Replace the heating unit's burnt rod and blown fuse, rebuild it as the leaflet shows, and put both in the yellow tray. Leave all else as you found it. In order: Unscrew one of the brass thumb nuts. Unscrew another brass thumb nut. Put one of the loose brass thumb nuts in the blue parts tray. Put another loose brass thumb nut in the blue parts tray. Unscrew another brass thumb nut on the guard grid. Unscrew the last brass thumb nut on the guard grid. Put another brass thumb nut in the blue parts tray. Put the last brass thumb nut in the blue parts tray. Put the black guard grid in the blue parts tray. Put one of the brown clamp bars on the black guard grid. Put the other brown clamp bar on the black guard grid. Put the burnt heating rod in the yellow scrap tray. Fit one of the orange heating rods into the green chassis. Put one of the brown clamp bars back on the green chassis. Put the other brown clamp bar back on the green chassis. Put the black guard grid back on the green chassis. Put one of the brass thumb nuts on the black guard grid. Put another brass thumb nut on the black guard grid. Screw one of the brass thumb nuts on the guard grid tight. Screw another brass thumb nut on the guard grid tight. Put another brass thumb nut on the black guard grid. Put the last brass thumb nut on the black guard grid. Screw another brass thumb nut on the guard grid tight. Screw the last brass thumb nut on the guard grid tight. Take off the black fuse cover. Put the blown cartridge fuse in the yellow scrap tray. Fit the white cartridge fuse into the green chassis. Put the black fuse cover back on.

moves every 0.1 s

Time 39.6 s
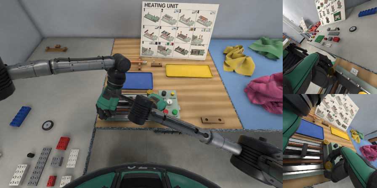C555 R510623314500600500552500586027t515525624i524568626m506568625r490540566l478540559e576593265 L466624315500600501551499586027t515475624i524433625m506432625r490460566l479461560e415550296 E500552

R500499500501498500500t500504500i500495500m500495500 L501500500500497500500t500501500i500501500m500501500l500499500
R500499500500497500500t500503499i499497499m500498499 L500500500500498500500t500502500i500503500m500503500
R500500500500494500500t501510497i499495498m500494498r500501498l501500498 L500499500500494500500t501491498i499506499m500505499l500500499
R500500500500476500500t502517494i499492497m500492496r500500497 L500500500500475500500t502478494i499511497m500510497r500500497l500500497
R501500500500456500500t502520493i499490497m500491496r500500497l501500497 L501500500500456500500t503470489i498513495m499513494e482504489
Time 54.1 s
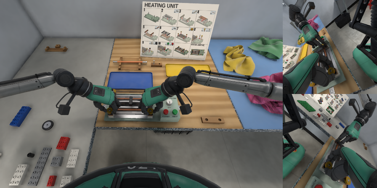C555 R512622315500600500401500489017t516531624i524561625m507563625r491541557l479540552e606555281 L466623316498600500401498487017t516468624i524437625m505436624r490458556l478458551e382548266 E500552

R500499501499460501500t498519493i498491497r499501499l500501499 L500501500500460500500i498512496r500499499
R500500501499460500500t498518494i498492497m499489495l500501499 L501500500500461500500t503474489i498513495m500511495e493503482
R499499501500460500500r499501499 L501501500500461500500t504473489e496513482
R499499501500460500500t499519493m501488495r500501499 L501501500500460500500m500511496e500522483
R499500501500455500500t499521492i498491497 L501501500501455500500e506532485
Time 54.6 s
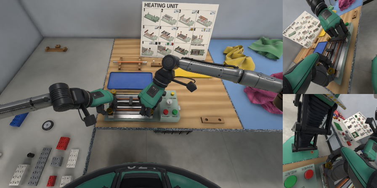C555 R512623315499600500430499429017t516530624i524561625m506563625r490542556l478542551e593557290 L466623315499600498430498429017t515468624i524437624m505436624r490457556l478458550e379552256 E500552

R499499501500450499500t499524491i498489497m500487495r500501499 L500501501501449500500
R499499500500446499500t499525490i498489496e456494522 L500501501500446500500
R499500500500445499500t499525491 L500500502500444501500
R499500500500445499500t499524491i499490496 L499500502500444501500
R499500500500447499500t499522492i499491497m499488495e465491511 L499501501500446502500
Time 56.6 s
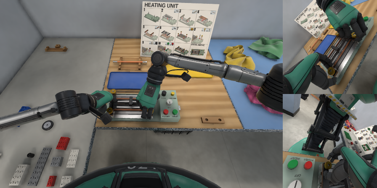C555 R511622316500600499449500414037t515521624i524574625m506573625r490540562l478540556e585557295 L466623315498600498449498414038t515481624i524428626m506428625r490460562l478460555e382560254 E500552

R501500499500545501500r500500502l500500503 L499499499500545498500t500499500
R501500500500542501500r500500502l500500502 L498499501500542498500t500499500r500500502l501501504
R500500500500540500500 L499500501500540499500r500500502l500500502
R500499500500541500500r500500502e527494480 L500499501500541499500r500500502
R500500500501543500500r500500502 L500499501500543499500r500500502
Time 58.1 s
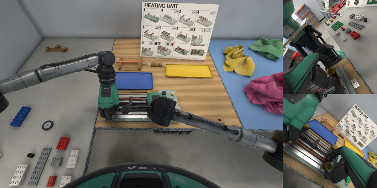C555 R510623314499600500499500600038t515521624i524573625m507573625r490540566l479539560e593585265 L466624316501600501498499600037t515480624i524428626m506427625r490460566l478461559e407558289 E500552

R499500499501555498500 L501499500500555501500e526470528
R499500499500539498500 L500499500500539502500e518475519
R499499499500517498500 L499499500499517502500
R500499499
L501499500500500500500
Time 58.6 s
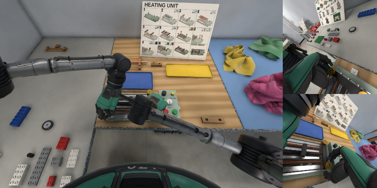C555 R510622314500600501553499585038t515521624i524573625m507573625r490540566l479539560e576593265 L466623315500600500552500585037t515480624i524428626m506427625r490460566l478461559e415549297 E500552

Rm500499500 Lt500499500i499502500m500501500
R500499500500499500500t500506500i500494500m500493500 L500500500500499500500t500493500i499506500m500507500
R500499500500498500500t500511500i500489500m500489500 L499500500500498500500t500489500i500506500m500510500
R500499500500498500500t501505500i500498500m500498500r500500499 L499500499500497500500t500494500i500506500m500505500
R499500500500498500500t500498500i500500501m500499500r499500500 L500499499t500496500i500505500m500504500
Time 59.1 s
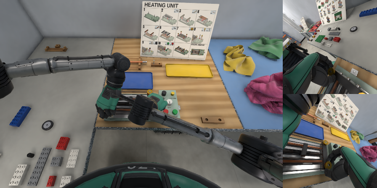C555 R510622314500600501551499586024t515527624i524567625m507566625r490540566l479539560e577593265 L466623315500600501549499587023t515473625i524435626m506435625r490460566l478461559e415549296 E500552

R500500500500498500500t501500500i500499500m500498500 L500500499500498500500t501494498i500503499m500502499r500500499
R500500500500497500500t501513497i499491498m499491498r500500499l500500499 L500500500500497500500t501486496i499506498m500506498r500500497l501500498
R500499500500482500500t502526492i498486496m499487495r501500497l500500497 L500500500500482500500
R500499500500460500500t503529489i498486495m499486493l501500497 L500499499500461500500t501486496i499505498m500506497r500500497l501500497
R500499500500448500500r500500497 L500499499500448500500t502483495i499506498m500508497r500500497e475503484
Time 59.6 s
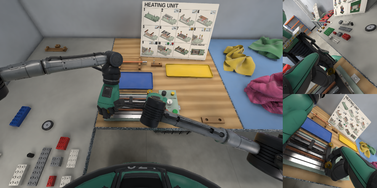C555 R510622314501600501513499599017t516530624i523563625m505562624r490540563l479539557e585589265 L466623315500600501511499599019t515471624i523438624m506437625r490460563l479461557e411551294 E500552

R500499500500445500500t502528489i498487496m500486494r500500497l501501497 L500499499500445500500t502480493i499507497m500509496r500500497l500500498
R500499500500444501500e547461502 L500499500500445500500t502477492i499508497m500510496r500500497l500500498
R500499500500444501500r500500497 L500499500500445499500t503475491i499510497m499512495r500500497l500500498
R500500499499445501500m500487495r500500497l500500498 L500499500501445499500t503473489i498511496m499513494l500499498e464496467
R500500499499446501500t501525490i498488496m500488495l500500498e516463517 L500500499501446499500r500499498l500499498
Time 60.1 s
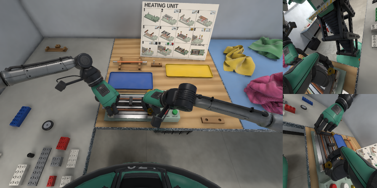C555 R511622314501600500421501561017t516531624i523563625m506563625r491540559l479540553e607570268 L466623316498600500420499561017t515469623i524438624m506437625r491460559l479460553e394551281 E500552

R500500499499449502500t501523491i498489496r500501498e508460526 L500500500500449499500t503472489i498513496m500515494l500499498
R500500500499452502500t501522492m500489495l500501499e499463531 L500499500500452499500r499499498l500499498
R501500501500455501500t502521493i499491497m500489496r499501499l500501499 L500500500501454500500
R500499501500458500500r499501499 L499500500501457500500t502473490r499499499l500499499
R500499500499459500500l500501499 L499500500501459500500t502476491i498511496m498514494r500498499
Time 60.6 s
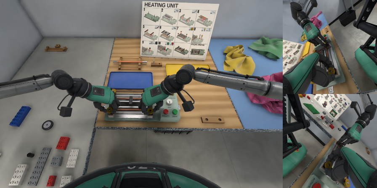C555 R512622315500600500402500480017t515531624i524563625m506563625r490541557l479541552e605556281 L466623315499600499402498478017t516469624i524438625m507436625r490459556l478458551e381547265 E500552

R500500500499460500500t501520493r500501499e476502520 L500501500501461500500t502478493i498510497m498513495
R499500500499462500500 L500501500501463500500t501481494i498509497m499512495
R499500500500463500500t502519493m500490495r500502499 L500500500500463500500t501482494
R500500500500462500500 L500501500500461500500t501483495i498508498m500510496
R500500500500458500500e466498521 L500501500500458500500i498507498
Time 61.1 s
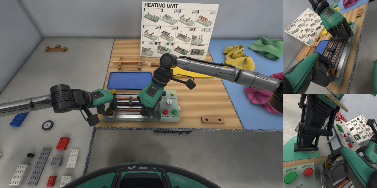C555 R511622316499600499441499420017t515530623i524563625m506563625r490543556l478542551e591558291 L466623315500600498442498419017t516470624i524438625m506437625r490457556l478458551e379548259 E500552

R499500501500454499500t502522492i498489496m500488495 L499501500501454500500t501481494i498508498
R499500500500450499500t503524491 L499501500501450501500i499508497
R500500500500447499500i497488496e460493517 L500500500500446501500
R500500500500445499500 L500500501500444501500t500482494
R500500500501449499500e468486511 L500500500500448501500t500480493i499509497e539536525
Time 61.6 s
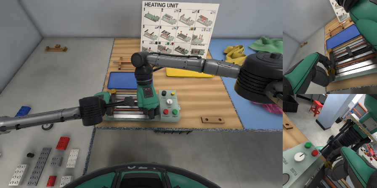C555 R510622316500600499533499406017t515530623i524563625m506563625r490543556l478542551e571555300 L466623315502600500534499406017t516470624i524439625m506437625r490457556l478458551e390565266 E500552

R500498500501468499500e481484508 L500499499500468502500t500478492m500511495
R500497500 L499497499499488502500i498509497
R500495500500498500500t502521493i498490497m500489496 L499495500m500512495
R500492500t501516495i498492498m500491497 L499493500
R500491500 L499491500
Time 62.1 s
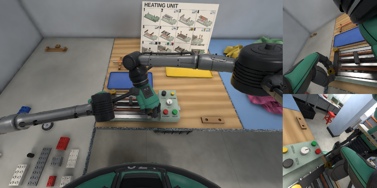C555 R510620316500600499550499414018t515530624i524563625m506563625r490543556l478542551e566550303 L466621315501600499552499414017t516470624i523438625m506437625r490457556l478458551e396570270 E500552

R500491500t501515495e501493502 L499491499
R500492499i499492497m500492496 L500492499
R500494499t501514496 L500493500
hold
R500498500t502517495m499491497 L500498500
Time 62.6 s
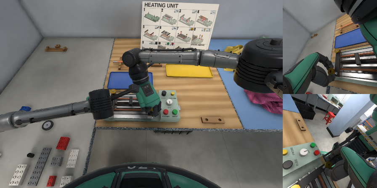C555 R510617316500600499550499413018t515530624i524562625m506563625r490543556l478542551e567548303 L466617315500600499551499414017t515470624i523438625m506437625r490457556l478458551e396569271 E500552

Rt502519494i498492498m499491497
Rt502520493i498491497
R500500501500502500500t502519494m500490496 L500500501500501500500
R499500506500509500500t501518494 L500500506500506500500
R499500513500519500500t501517495i498491497 L500500513500512500500
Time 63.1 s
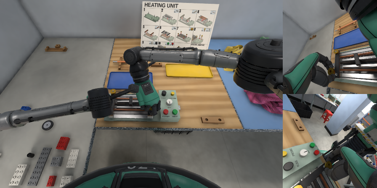C555 R510616318500600499541499409018t515530624i524563625m506563625r490543556l478542551e567548303 L466617317500600499546499411017t515470624i523438625m506437625r490457556l478458551e396568271 E500552

R499500520500530500500 L499500520500518500500
R499500525500538500500e507503498 L499500525500523500500
R499499527500542500500t502520493i498490497e510502497 L500499530500528499500
R498499528500545500500t502523492i498489497m500489495e514503496 L500498533501532499500
R498500528501546500500t502524491i498489496e517503495 L498499534501534499500
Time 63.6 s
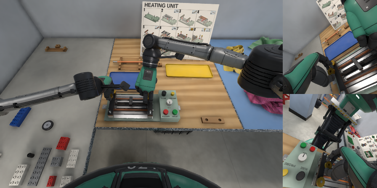C555 R510616330500600498476499403017t515530624i524563625m506563625r490543556l478542551e571550302 L466617331500600499504499400017t515470624i523438625m506437625r490457556l478458551e389560269 E500552

R499499529501546500500t502523492e519503494 L498500534500534499500
R498498530501546501500t502522492e520502493 L498499535500533499500
R498500530501546501500e521502493 L498500535500533499500
R498501529501546501500e521501493 L499500534501532499500
R497500528501545501500e520500493 L499500532501530499500
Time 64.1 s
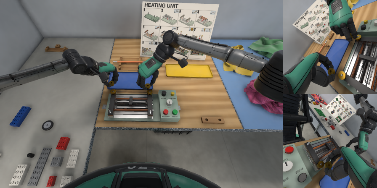C555 R509617347500600499407499464017t515531624i524563625m506562625r490543556l478542551e581551298 L465618351499600498440498420017t515470624i523438625m506437625r490457556l478458551e390554274 E500552

R497499527501543500500e517497494 L499499528501526499500
R498500526501541500500e514495496 L499501524501522499500
R498500523501535501500e510494497 L498507521501519499500
R497501519501530501500 L498514518500517500500
R497506517501528500500 L500520512500512500500
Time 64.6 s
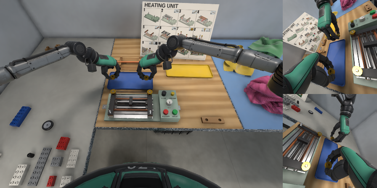C555 R508617358499600499403499525017t515531624i524563625m506562625r490543556l478542551e587549297 L464621363499600499416499445017t515470624i523438625m506437625r490457556l478458551e398555283 E500552

R498513515501526500500 L501525506501506500500
R498525511501518500500 L500525502501502500500
R498533506501509500500 L500521500
R499531502e490512501 L500515499t501479493
R500523500501501500500 L500510500
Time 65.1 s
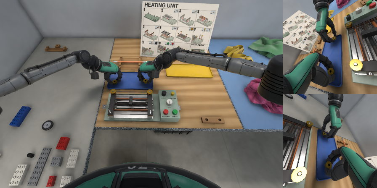C555 R507631363499600500414499551017t515531624i524563625m506562625r490543556l478542551e583553297 L464634364499600499413499450017t515470624i523438625m506437625r490457556l478458551e404561284 E500552

R500514499 L500507500
R500509499t500515495i498492498m501492497 L501504499
L500502499t501480494i499508498
Ri498493498 L500501499
Rt501518494i498491497m500491496
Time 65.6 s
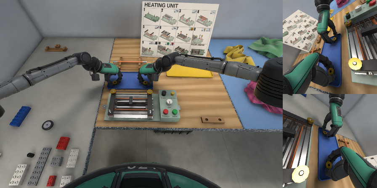C555 R507634363499600500414499552018t515530624i524563625m506563625r490543556l478542551e581555297 L464635364499600500413499450017t515470624i524439625m506437625r490457556l478458551e404562285 E500552

Rt501519494 Lt501481494i499507498m499511495
Rt501515496i499493498m500493497 Lt500487496i499505499m499508497
Rt500505499i500498500m500498500 Lt500495499i500502500m500503499
Rt500499500i500501500m500501500 Lt500501500i500499500m501500500
R500501499t500499500i500502500m500501500 Lt500501500i500499500m501499500
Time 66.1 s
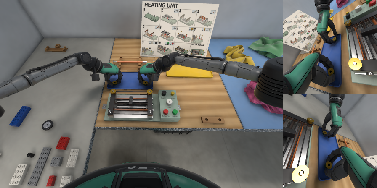C555 R507634363499600500414499552021t515528624i524564625m506564625r490543556l478542551e581555297 L464635364499600500413499450020t515472624i524438625m506436625r490457556l478458551e404562285 E500552

Rt500498500i499502500m500502500 Lt500501500i500498500m500498500
Rt500498500i499502500m500502500 Lt500502500i500497500m500498500
Rt500494500i500506500m500507500r500499501l500499501 Lt500505500i500494500m500494500r500501501l500501501
Rt500491500i500509500m500510500r500500503 Lt500509500i500492500m500492500r500503503l500500503
Rt500491500i500509500m500509500r500499504l500498505 Lt500509500i500493500m500494500r500502506l500501504
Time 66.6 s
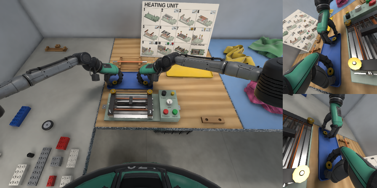C555 R507635363499600500414499552035t515522624i524571625m506572625r490543558l478541552e581555297 L464635364499600499413499450034t515478624i524430625m506428625r490460558l478459553e404562285 E500552

Rt500493500i500507500m500507500r500498507l501499504 Lt500507500l501503504
Rt500495500l501498504 Lt500501500r500500503l501502505
Rt500499500i500501500m500501500r500499505l501499505 Lt500498500r500500502
Rt501511499i500496499m500496499r500500502l500500503 Lr500500502
Rt502523496i499490499m500490498r500500499l500501499 Lt500498500r500500502l500500502
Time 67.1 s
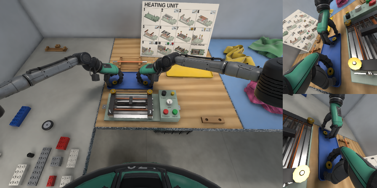C555 R507635363499600500414499552037t515522624i524573625m506574624r490541565l479539559e582555297 L464635364499600499413499450038t515480624i524428625m506427625r490460563l479461558e404562284 E500552

Rt503532491i499485497m500485496r500500497l501500497 Lr500500502
Ri499487498m500488497l501501497 Lr500500502
Rt498485503i501505501m500505502r500500502l500500502 Lr500500502
Rt498481504i500507502r500500502l500500502
R501499500t498480503i500508501m500506502r500500502 L499498500
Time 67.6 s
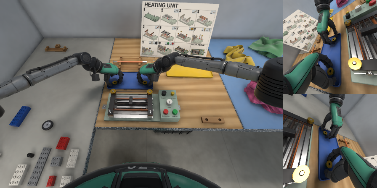C555 R507634363499600500414499552036t515522624i524572626m506573625r490540564l479539558e581555297 L464635364499600499413499450037t515480624i524428625m506427625r490460566l478461560e404562285 E500552

R500494500t499490501i500506501m500503501r500500502l500500502 L500490500
R499487500m500500501 L500480500e494489501
R499481500t500503500i500498500m500499500 L500470500e491484501
R500477499t501505500 L501465499500503500500
R500472498m500499499 L502469490500517500500
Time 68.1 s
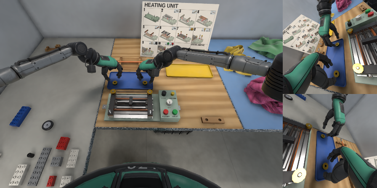C555 R507626363499600500414499552040t515519625i524574626m506573626r490540566l479539560e584551297 L464622363499600500411499454037t515480624i524427625m506427625r490460566l478461560e401556285 E500552

R501468495500501500500 L501475481500532500500
R502474485500505500500i500499500 L501486476499539500500
R505483475500509500500e522481493 L502495475499542500500
R507492468500511500500 L503499474499543500500
R507499466499511500500 L504500475499543500500e517498513
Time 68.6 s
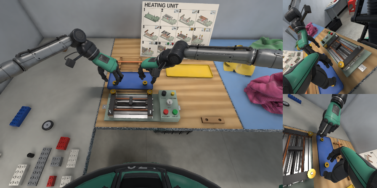C555 R509616351499600501422498563038t515520625i524573626m506573625r490540566l479539560e594542294 L465617350499600501404499527037t515480624i524427625m506427625r490460566l478461560e404556288 E500552

R506502469499510500500 L503500477499540500500
R505501474499508500500 L502500480499535500500
R503500481499506500500 L501500485499526500500
R502500487500504500500 L501500489499518500500
R501500493500502500500 L501501494499509500500
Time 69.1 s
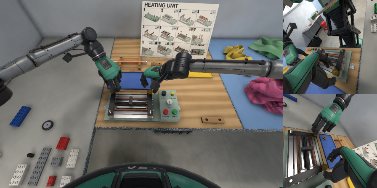C555 R511616340499600501430498571038t515520625i524573626m506573625r490540566l479539560e601543289 L466617342499600501428499569037t515479624i524427625m506427625r490460566l478461560e410555292 E500552

hold
hold
hold
R500501500500509499500 L500501499500509500500
R500502500500520499500 L500502499500520500500
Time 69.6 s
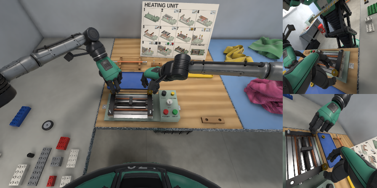C555 R511617340500600501438499578038t515520625i524573626m506573625r490540566l479539560e601544289 L466617342500600500437500577037t515479624i524427625m506427625r490460566l478461560e412555293 E500552

R499503500500531500500e490513504 L501504500500532500500
R499505500500540500500 L502505500500541500500
R499506500500548500500 L502507499501548501500e534493515
R499508500500551499500 L501509499501551501500e530492512
R499509500500547499500 L500509499500547501500e524494508
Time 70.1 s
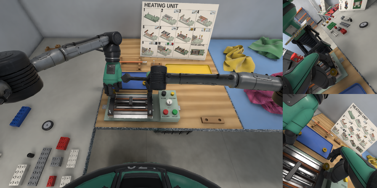C555 R510620340500600500514500599038t515520625i524573626m506573625r490540566l479539560e590554293 L467621341500600501513499599037t515480624i524427625m506427625r490460566l478461560e427553300 E500552

R499509500501541499500 L500509499500540501500e517492507
R500507500501530499500 L500507500500530501500e510491505
R500505499500520499500 L499505500500520500500e505495503
R500502499500510499500 L500502499500510500500
R500500499500503499500
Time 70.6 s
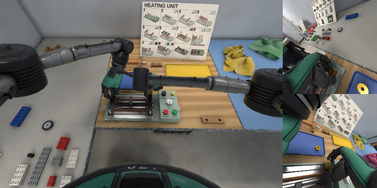C555 R510623340501600501553499585038t515520625i524573626m506573625r490540566l479539560e578561295 L467624341500600501552499586037t515479624i524427625m506427625r490460566l478461560e432550302 E500552

hold
L500500500500500500500
hold
Rt500504500i500496500m500497500 Lt500497500i500503500m500503500
R500501500500499500500t500509500i500494500m500492500 L500499500500499500500t500492500i500508500m500508500
R500501499500498501500t500506500i500494500m500490500 L499499500500498500500t500497500i500501500m500501500
R500501499500498501500t500506500i500494500m500495500 L499500500500497500500t501487497i499506499m500506498r500500498l501500498
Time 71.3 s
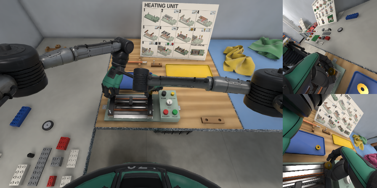C555 R510624340501600501552499586025t515527625i524567626m506566625r490540566l478539560e579561295 L467624341500600501551499586027t515474624i524433625m506432625r490460566l478461560e432550302 E500552

R500500500500498500500t500503499i500497499 Lt500497500i500504500m500504500r499500500l501500500
R500500500500498500500t501515496i499492498m500495498r500500498l501500498 L500500500500498500500t500497500r499500500
R500500500500494500500t500502500i500498500m500499500r500500499l501500500 L500500500499494500500t499504501i500503500m500503501r500500501l500500501
R500499500500475500500t501511497i499493499m500494498r500500499l500500499 L500500500500475500500t500492498i499504499m500504499r500500499l500500499
R500499501500456500500t502521492i498488496m499490496r500500497l500500498e536481493 L500500500500456500500t502479493i498510497m499510496r501500497l500500497
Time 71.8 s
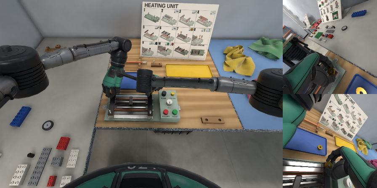C555 R510624340500600501543499590017t515531624i524563625m506563625r490540565l479539559e583560294 L467624341500600500541500591020t515472624i524437625m506436625r490460566l479461560e432552302 E500552

R501500500500447500500t502526489i498486495m499487494 L500500500500447500500t503469488i498514495m499513494
R501499500500444500500t501522492i499490496m500490496r500500497l501500497e537476487 L500500500500445500500i498514495r500500497l501500497e468506489
R501499500500444501500t500518493i499492497m500493497r500500497 L499500499500444500500i498513495m500510495r500500497l501499498
R500499500500446501500t500516495i499494498m501496499l501501498e517468497 L499499498500446499500t504478492i498510497m500508497r500500497l501499498
R500499500500456501500t499512496i498495498m500497499r500500497l500500498 L499499499500456499500t503482494i498508498m500506498r500500497l500500498
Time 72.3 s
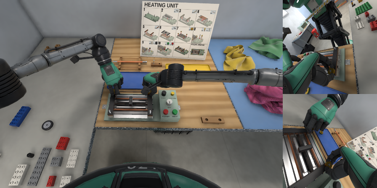C555 R511623339501600500439500579011t517534623i524560625m505559624r490540561l479539555e599546290 L466624342499600501438499578011t514466623i524441624m505441624r490460561l479460555e415555295 E500552

R500499500500467501500t499508498i499496499m501498499l500500498 L500500499500467499500t503486495i498506498m500504498r500500497l500500498
R500500500500472501500t499505498i499497499m501498499r500501497l500500498 L500500499500472499500t503491497i499504498m501503498l500500498
R500500500500473501500t499503500i499498500m501499500l500501498 L500500499500473499500t502495499i499503499m501501499r500499498l500499498e476498484
R500500500500473500500t499502500m501499500r499502499l500501499 L500500499501473500500t502496499i499502499m501501500
R499500500500472500500t500505499i498496499m500498500r499501501l500501500e497519499 L500500499501472500500t502494499i498504499m501502500r499499499l500499499
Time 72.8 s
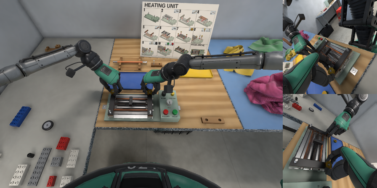C555 R512623340500600501406499535017t517531625i525563626m506562625r490541557l479540552e597538293 L466624342499600500406499533016t514469624i525438625m506438624r490459558l479460552e402555286 E500552

R500500499499471500500t500507498r499501500e495531497 L500500499500471500500t502490497i498506498m500505498r499499499l500499499
R500500499499469500500t500507498m500498499e490530499 L500501500500470500500t502486496i498508498m500507497
R500500499500464500500t500506498i499496499 L499501500500465500500r500498499
R500500499500459501500r500500501 L499501500501460500500t502483495i498509497m500507497
R500500499500458500500t500510497i499493498m501496498r501500500 L499501500501459500500t502482494i497510497m500508497
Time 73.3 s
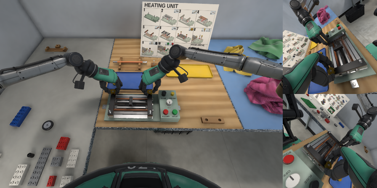C555 R512623341499600500404499472019t516530624i524564626m505563625r490542558l478541553e589551295 L466624342499600499404498470017t515469624i525437625m505438624r490458556l478459551e391553276 E500552

R500500499500460500500t501516495i498491497m501493497r500500499 L500501499501460500500
R500501499500462500500t502520494i498489497m500491497l500501499e462499515 L500501499500462500500e494511485
R500501499500459499500t503521493i498489496r500501498 L501501499500460500500m501508497e500528483
R500500499500455499500t503523492l500501499 L500501500501455501500e507537484
R500501500500452499500t502520494i498490497r500501499l500500499 L500501500501451501500
